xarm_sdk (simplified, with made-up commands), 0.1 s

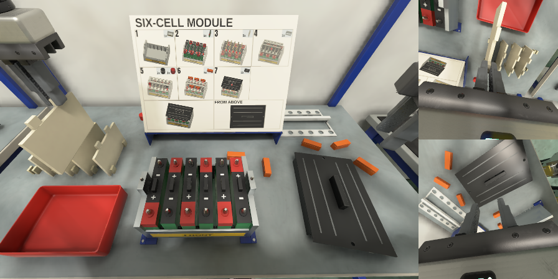R 320 -320 216, 0 0 -100, -90 44 0, 36. L 366 273 262, 0 1 -100, -1 100 1, 5. Base. Head 0 49. Camera 118 0 431, 66 0 -75, 0 -100 0
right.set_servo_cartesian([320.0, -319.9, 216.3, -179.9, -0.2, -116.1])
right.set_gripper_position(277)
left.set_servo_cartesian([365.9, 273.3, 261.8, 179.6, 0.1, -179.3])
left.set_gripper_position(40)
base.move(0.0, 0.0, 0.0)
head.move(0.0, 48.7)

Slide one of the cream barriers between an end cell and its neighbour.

right.set_servo_cartesian([320.1, -319.9, 216.6, -179.9, -0.1, -116.1])
left.set_servo_cartesian([349.1, 222.0, 260.9, 180.1, -0.2, -179.3])
left.set_gripper_position(0)
